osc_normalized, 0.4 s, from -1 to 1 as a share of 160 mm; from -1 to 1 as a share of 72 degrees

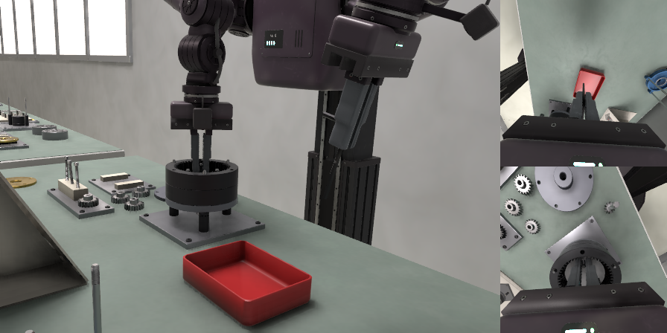R 391 51 105, 0 0 -100, -86 52 0, 7. L 460 428 222, 4 -26 -97, 99 14 0, 5. Base. Camera 855 725 293, -64 -74 -22, -76 65 4

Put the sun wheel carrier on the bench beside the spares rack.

[0.004, 0.004, 0.023, 0.000, 0.000, 0.000, 1.00, 0.000, 0.000, 0.000, 0.000, 0.000, 0.000, 1.00, 0.000, 0.000, 0.000]
